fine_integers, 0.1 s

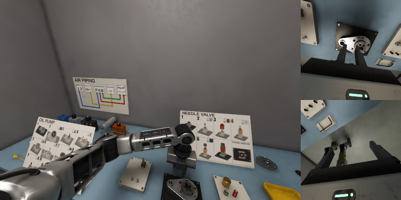R 329 -302 212, 0 0 -100, -1 -100 0, 110. L 457 91 109, 0 0 -100, 24 -97 0, 25. Base. Camera 121 46 563, 82 47 -33, 49 -87 0
32862,-30192,21177,-31381,132,-3,11000,45696,9106,10920,31180,3768,59,2540,0,0,0

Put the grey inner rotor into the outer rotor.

32856,-30166,21195,-31391,133,-2,11000,45872,14265,11420,31194,3767,5,2541,-1,2,3
